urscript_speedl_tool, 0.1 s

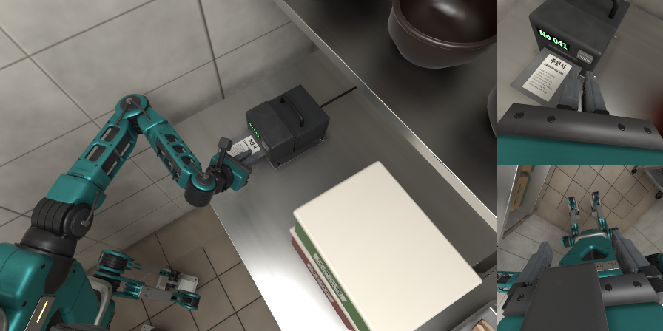R -272 480 -87, 0 100 0, -25 0 -97, 94. L -54 749 364, 49 59 64, 79 0 -61, 12. Camera 860, -7 91 41, 100 8 0

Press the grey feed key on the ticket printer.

speedl(in_tool([0.000, 0.000, 0.000, 0.00, 0.00, 0.00]), a=5) # right
rq_move(0) # right
speedl(in_tool([0.038, 0.018, -0.097, 0.01, -0.22, 0.02]), a=5) # left
rq_move(165) # left
